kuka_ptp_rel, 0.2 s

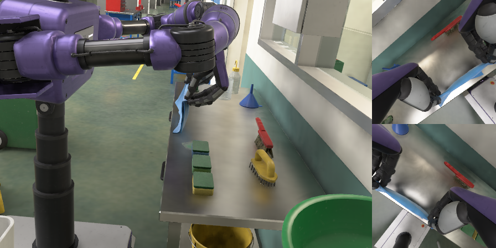R joints 103 8 -87 88 103 -95 81, 576 83 1032, -67 1 -74, 74 -1 -67, 0, tips 26 73 217, 37 90 220, 7 88 220, -22 88 213, -48 91 191. L joints 94 54 -72 116 93 -104 60, 578 341 1034, -55 1 -84, -84 1 55, 0, tips 27 -67 218, 38 -91 221, 7 -88 218, -22 -88 213, -48 -92 191. Torso joints 402. Camera 522 -1350 1462, 3 93 -36, 100 0 9

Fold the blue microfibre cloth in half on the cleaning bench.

R: PTP_REL {A1 -1.37, A2 -0.70, A3 -0.73, A4 -3.63, A5 -1.57, A6 0.36, A7 -3.15}
R: GRIP(0.3)
L: PTP_REL {A1 -1.40, A2 -1.20, A3 -0.78, A4 -2.83, A5 -2.26, A6 1.22, A7 -2.01}
